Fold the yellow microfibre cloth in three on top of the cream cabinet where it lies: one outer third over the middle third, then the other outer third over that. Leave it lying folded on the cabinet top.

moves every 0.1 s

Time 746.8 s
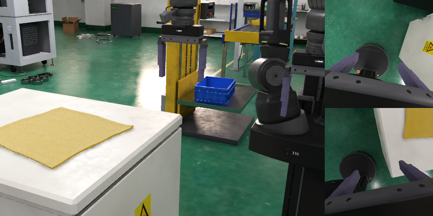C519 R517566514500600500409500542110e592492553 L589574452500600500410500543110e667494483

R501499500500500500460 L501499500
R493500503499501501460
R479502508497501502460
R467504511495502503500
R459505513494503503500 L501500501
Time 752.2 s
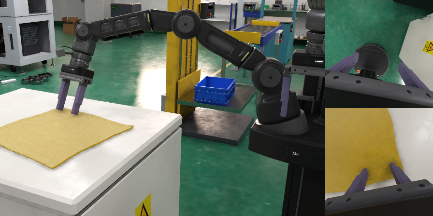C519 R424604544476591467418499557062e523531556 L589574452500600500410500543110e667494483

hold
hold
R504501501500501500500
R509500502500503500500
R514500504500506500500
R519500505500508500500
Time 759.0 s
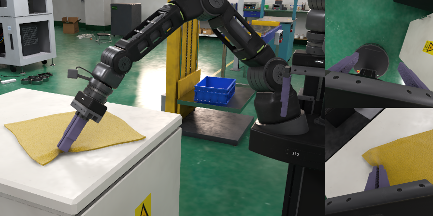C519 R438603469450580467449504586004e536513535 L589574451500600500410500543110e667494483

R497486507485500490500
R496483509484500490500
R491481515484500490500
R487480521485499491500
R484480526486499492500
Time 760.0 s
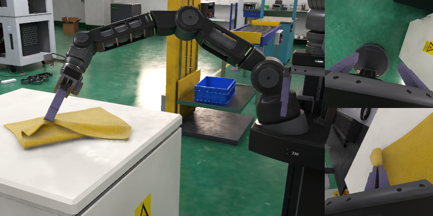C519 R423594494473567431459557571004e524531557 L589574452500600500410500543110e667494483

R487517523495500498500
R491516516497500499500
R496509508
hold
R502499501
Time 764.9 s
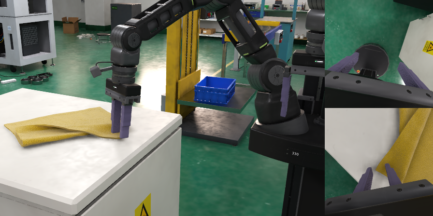C519 R473604494492600494440500580036e544507544 L589574452500600500410500543110e667494483

R501505501
Re497502503
hold
hold
R501500500
R501500500500500500464
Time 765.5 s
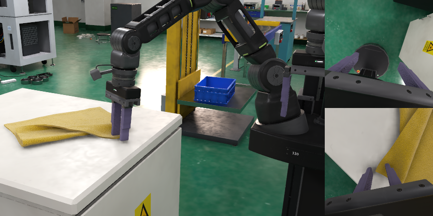C519 R473605494492600494440500580036e543507544 L589574452500600500410500543110e667494483

hold
hold
hold
hold
R502501500
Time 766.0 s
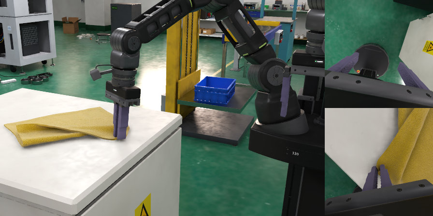C519 R473605494492600495440500580010e543507544 L589574452500600500410500543110e667494483

hold
hold
R501502501
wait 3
R500491504493500499500
R498483509487500497500
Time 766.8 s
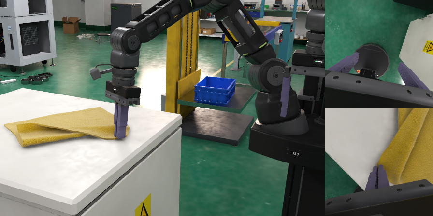C519 R473604494493599491440503580003e544507545 L589574451500600500410500543110e667494483

R495476516484500496500
R492474520484500496500
R491476525484500497500
R490479529485500497500
R490485532486500497500
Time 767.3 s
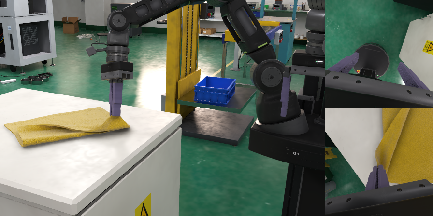C519 R469593505498594465441527576003e548504552 L589574452500600500410500543110e667494483

R492492535487500497500
R495501536489500497500
R497509536492500498500
R498516534494500499500
R499519531496500499500
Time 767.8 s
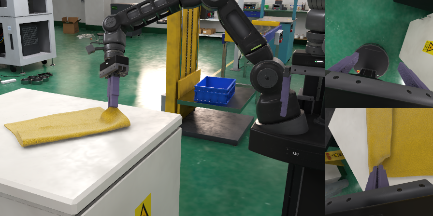C519 R465594526502584446442545568003e544509558 L589574452500600500410500543110e667494483

R500520524497500499500
R501518517
R501511509
hold
hold
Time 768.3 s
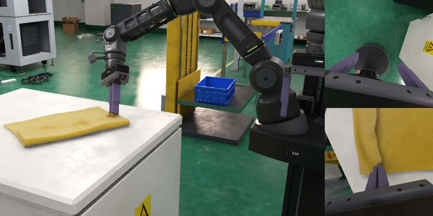C519 R465602534503582444443548567003e540512561 L589574452500600500410500543110e667494483

hold
R501499500500500500533
hold
hold
hold
hold
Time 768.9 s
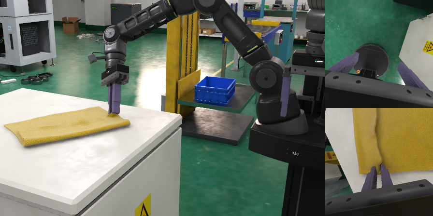C519 R465602534503583444443547567013e540512561 L589574452500600500410500543110e667494483

hold
hold
hold
hold
R501498501
R501494502
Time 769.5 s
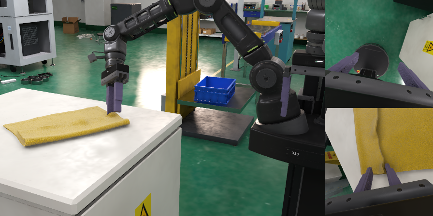C519 R465601534503583444443548567035e540512561 L589574452500600500410500543110e667494483

R500488510501501503500
R496483517502502506500
R481481513504503510500
R463482504505504513500
R454486494505504513500
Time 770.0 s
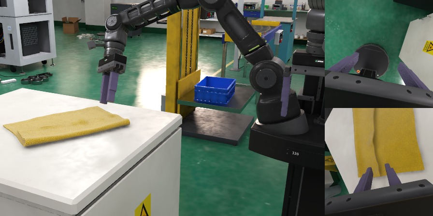C519 R458594539491585448440537571036e543510560 L589574452500600500410500543110e667494483

R450489488504504512500
R448492485504504511500
R449495486504504511500
R448498487504505512500
R448501488504505512500
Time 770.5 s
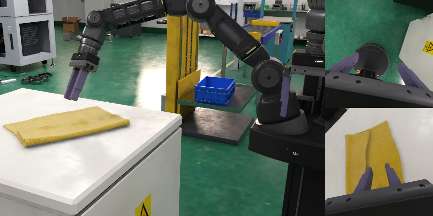C519 R427590532468584457440517578036e533519557 L589574452500600500410500543110e667494483

R448504489504504512500
R450506490504504511500
R458507491503503509500
R467506492502503507500
R482503496501502505500
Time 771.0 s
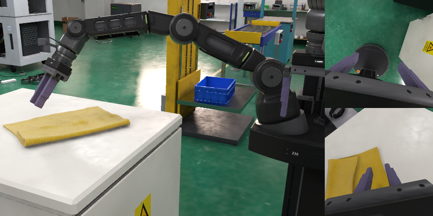C519 R404593528453581464443503582036e520536551 L589574452500600500410500543110e667494483

R495500499
hold
hold
R499510499501498500500
R498521498501496500500
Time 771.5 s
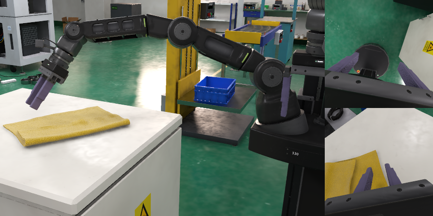C519 R400595527451580465443500582036e519539550 L589574452500600500410500543110e667494483

R499522499
R500516501500499501500
R501510500
R502506500
hold
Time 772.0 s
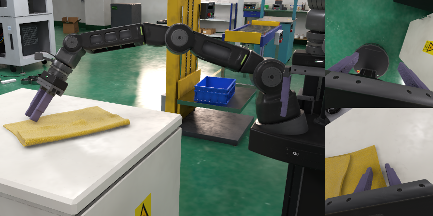C519 R399604526451579464440499580036e517542551 L589574452500600500410500543110e667494483

hold
hold
R502501501500500499464
hold
hold
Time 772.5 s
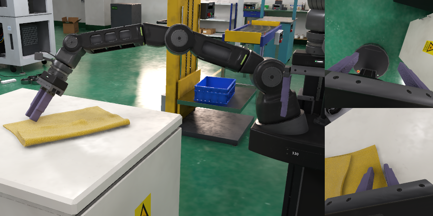C519 R399604526452580464440500580025e517543551 L589574452500600500410500543110e667494483

hold
hold
R501502502
hold
hold
R501503501
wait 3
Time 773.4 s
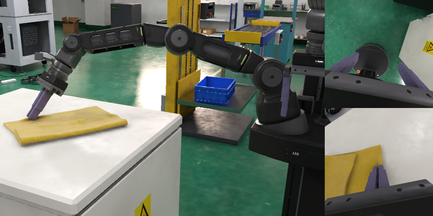C519 R399604526451579464440500580003e517543551 L589574452500600500410500543110e667494483

hold
R502504501
hold
hold
R503495498507500504500
R505491496514500509500
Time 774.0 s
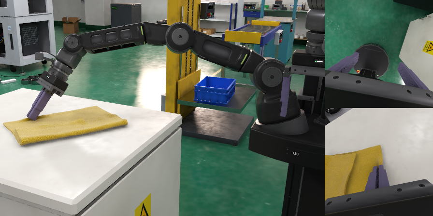C519 R399604526449580467440495580003e518539550 L589574452500600500410500543110e667494483

R508486493516500511500
R510482490516500511500
R514480483515500510500
R519480477513500509500
R522479474512500509500
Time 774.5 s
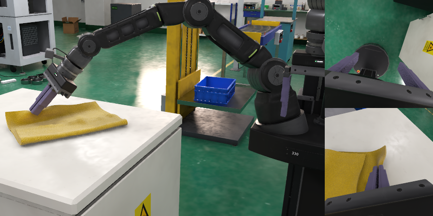C519 R404596519436575487443465575003e530519540 L589574452500600500410500543110e667494483

R522481472511501508500
R523488470510501507500
R524496469508501506500
R524504469507501505500
R522510470506500504500
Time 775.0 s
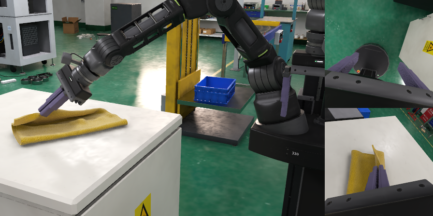C519 R417591503426567499450445567003e543510523 L589574452500600500410500543110e667494483

R518514476505500503500
R513515484503500502500
R507509492
hold
hold
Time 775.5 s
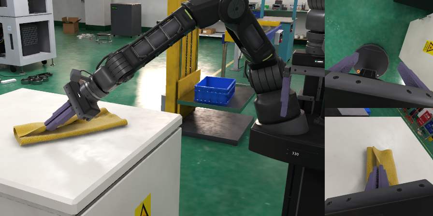C519 R423597493424565503451440563003e547512511 L589574452500600500410500543110e667494483

hold
hold
R502499500500500501533
hold
hold
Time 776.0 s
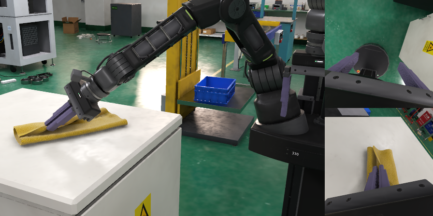C519 R424597493423564503452439563009e547512510 L589574452500600500410500543110e667494483

hold
hold
hold
R501498501
R501494501
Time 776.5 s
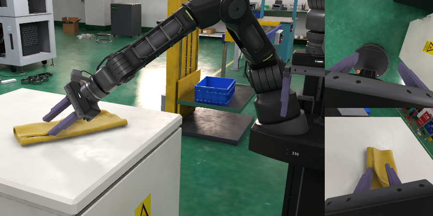C519 R423597493423564503452439563036e547512510 L589574452500600500410500543110e667494483

R502490500500501499500
R506486500499502494500
R510482502497503488500
R510481510496504485500
R508483520496504484500
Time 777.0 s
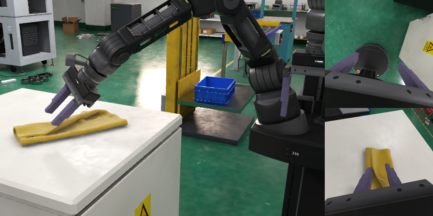C519 R426590494434575504447449568036e544509523 L589574452500600500410500543110e667494483

R506487533496503483500
R506488544496503484500
R507491549496503485500
R508494550496503485500
R509498551496503485500
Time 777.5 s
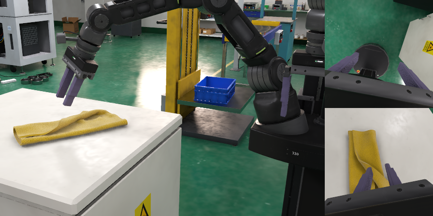C519 R430585517459591501439472574036e540510535 L589574452500600500410500543110e667494483

R510503550496504484500
R511507549496504483500
R512511547496504484500
R511512540497503487500
R509510531498502490500
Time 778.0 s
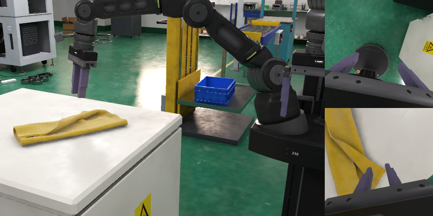C519 R435589543487599495440496580036e529521542 L589574452500600500410500543110e667494483

R506506517
hold
R502499501500500500500
hold
hold
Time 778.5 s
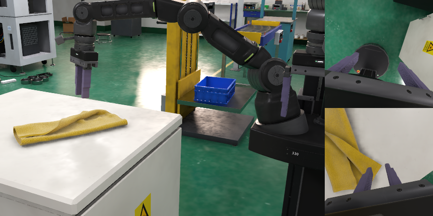C519 R437591547492599494440500580036e527523544 L589574452500600500410500543110e667494483

R503508500
R504517499500501500500
R504521499
R503521500
R502518501
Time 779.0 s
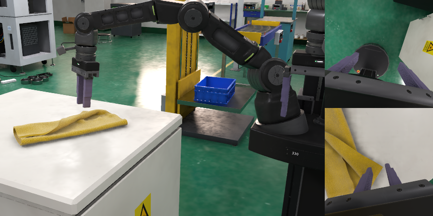C519 R437599547492599494441500581036e527523543 L589574452500600500410500543110e667494483

R502513501
R502508501
R501504500
R501502500
hold
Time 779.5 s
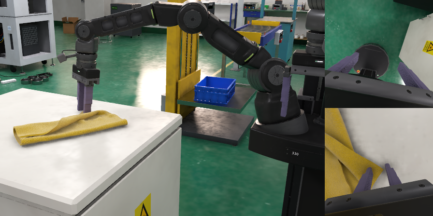C519 R438605547492599494441500581036e527524543 L589574452500600500410500543110e667494483

hold
R501500501500500500464
hold
hold
hold
hold
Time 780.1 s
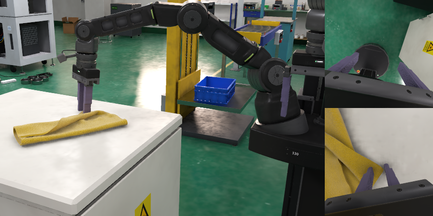C519 R438605547492599494441500581027e526524543 L589574452500600500410500543110e667494483

hold
hold
hold
hold
R501501500
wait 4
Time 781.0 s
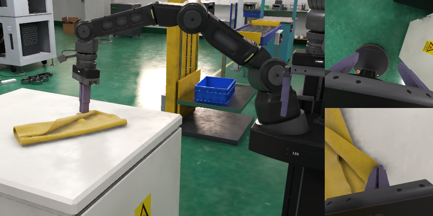C519 R438605547492599494441500581003e526524543 L589574452500600500410500543110e667494483

R505490497503499504500
R509481493506499508500
R515473488507499510500
R519471483507500510500
R522474481506500509500
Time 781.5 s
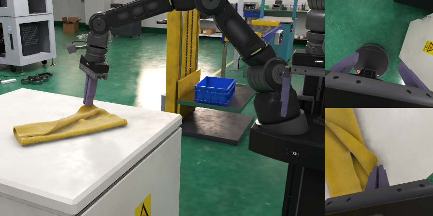C519 R442597543480598502441486579003e540509542 L589574452500600500410500543110e667494483

R525479480506500508500
R528484479506500507500
R531490479505500507500
R533497481504500506500
R534503483504500504500
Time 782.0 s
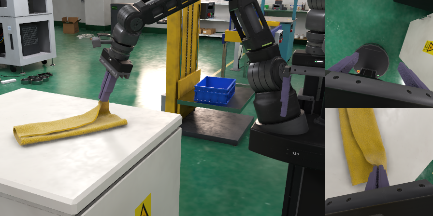C519 R456589531465593512444469577003e558499550 L589574452500600500410500543110e667494483

R533511484503500503500
R531516486502501503500
R524519490
R517518494501500500500
R510511497
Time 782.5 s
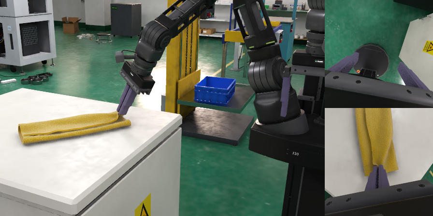C519 R472598523460590516446463576003e562497554 L589574452500600500410500543110e667494483

R504503499
hold
hold
R501499501500500501540
R501499501500500501540
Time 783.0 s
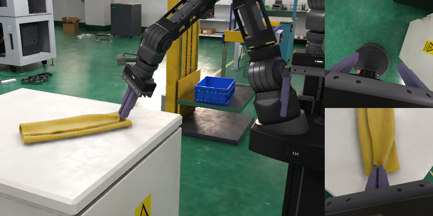C519 R473599522460590516446463576003e562497554 L589574452500600500410500543110e667494483

R502498500500500500540
R502498500500500500540
R501499500500500500540
R501499501500500500540
R501499501500500500540
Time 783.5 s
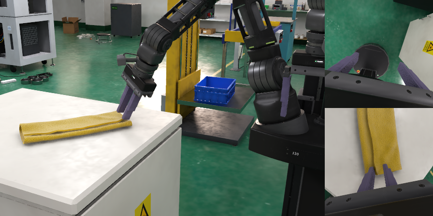C519 R473599522461590516446463576029e562497554 L589574452500600500410500543110e667494483

R501499500500500500540
R501499500500500500540
R502499500500500500540
R502498500500500500540
R501498500500500501540
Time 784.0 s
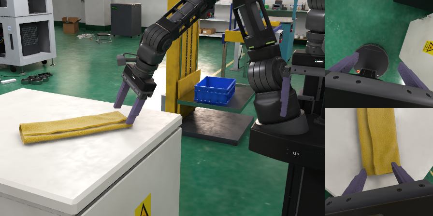C519 R473599522461591516446463576070e562497554 L589574452500600500410500543110e667494483

R501499500500500501536
hold
hold
hold
hold
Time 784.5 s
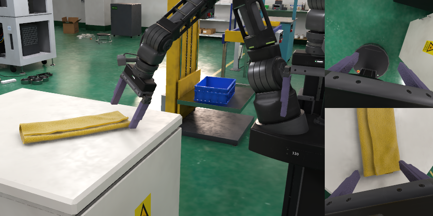C519 R473599522460590516446463576110e562497554 L589574452500600500410500543110e667494483

R501496501
R502493500
R508490496498500499500
R514486492495500498500
R514476492492499497500
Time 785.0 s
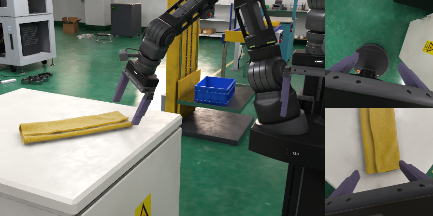C519 R476595521461591513446466577110e565497557 L589574452500600500410500543110e667494483

R512467493489499497500
R508461496487499496500
R505460498487499495500
R503464499488499495500
R502471500491499497500
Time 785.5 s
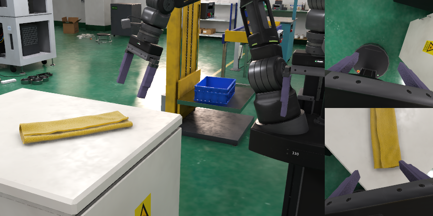C519 R479575518468594491442488581110e573498567 L589574452500600500410500543110e667494483

R501483500495499498500
hold
R501499500500500500500
hold
hold
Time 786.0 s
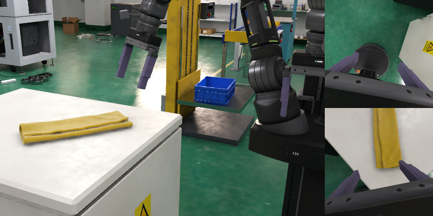C519 R479571518470594487441493581110e573498569 L589574452500600500410500543110e667494483

hold
hold
hold
hold
hold
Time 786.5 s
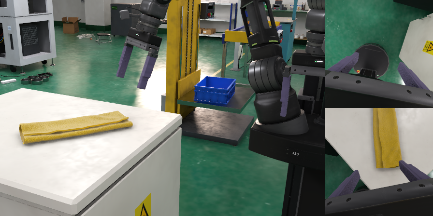C519 R479571518470594487441493581110e573498569 L589574452500600500410500543110e667494483

done
